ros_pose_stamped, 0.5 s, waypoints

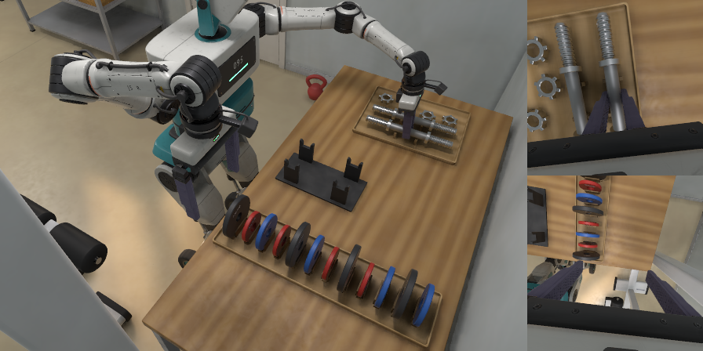R 379 -435 359, 0 0 -100, 0 -100 0, 128. L 626 288 37, 16 1 -99, 4 -100 0, 25. Base. Camera 730 -817 988, -34 55 -76, 86 51 -1
right_pose: {position: {x: 0.3790, y: -0.4354, z: 0.3586}, orientation: {x: 1.000, y: 0.000, z: -0.001, w: 0.000}}
right_gripper: {position: 0.1280}
left_pose: {position: {x: 0.6263, y: 0.2881, z: 0.0366}, orientation: {x: -0.996, y: -0.019, z: -0.082, w: 0.003}}
left_gripper: {position: 0.0246}
base: {forward: 0.0000, left: 0.0000, turn_left: 0.000}

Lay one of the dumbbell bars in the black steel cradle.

right_pose: {position: {x: 0.3770, y: -0.4361, z: 0.3592}, orientation: {x: 1.000, y: 0.000, z: 0.000, w: 0.000}}
left_pose: {position: {x: 0.6224, y: 0.2732, z: 0.1400}, orientation: {x: -0.995, y: -0.041, z: -0.089, w: 0.002}}
left_gripper: {position: 0.0000}
base: {forward: 0.0000, left: 0.0001, turn_left: 0.001}
